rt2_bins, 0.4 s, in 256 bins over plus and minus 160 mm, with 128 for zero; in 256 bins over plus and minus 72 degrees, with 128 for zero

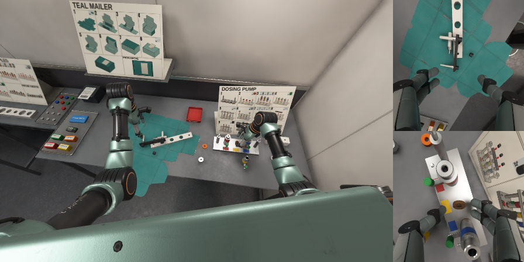R 498 -302 74, 13 22 -97, 87 -50 0, 45, tips 0 -32 145, 12 30 147, -12 31 147. L 562 215 201, 0 0 -100, -99 -11 -1, 72, tips 0 45 146, 12 -44 147, -12 -44 147. Base. Head -7 57. Camera 124 -10 807, 54 -7 -84, -13 -99 0

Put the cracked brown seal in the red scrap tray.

0 129 128 121 128 128 128 163 128 128 128 128 128 128 128 128 128 128 128 128 128 128 128 108 128 128 128 128 128 128 128 128 128 128 128 128 128 128
